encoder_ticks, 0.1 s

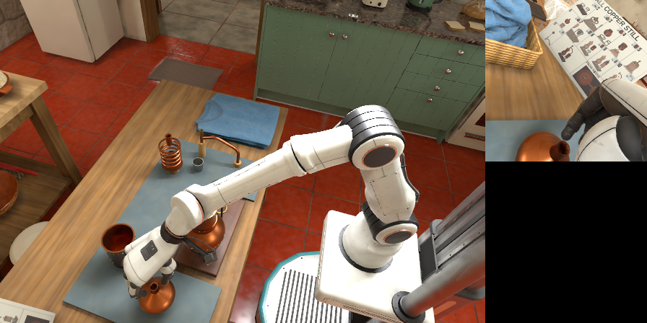R joints -21 24 104 41 28 -76, 629 310 114, 3 3 -100, 64 77 4, 22, tips 21 36 177, 22 97 178, 9 62 106, -14 58 93, -30 55 84. Torso joints 512. Base. Camera 376 557 998, 12 -65 -75, -96 -27 7
1812,2315,3233,2515,2368,1181,22,21,36,177,22,97,178,9,62,106,-14,58,93,-30,55,84,512,0,0,2048

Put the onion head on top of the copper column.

1812,2315,3233,2515,2368,1181,14,21,42,177,22,92,178,9,62,105,-14,58,93,-30,55,84,512,0,0,2048
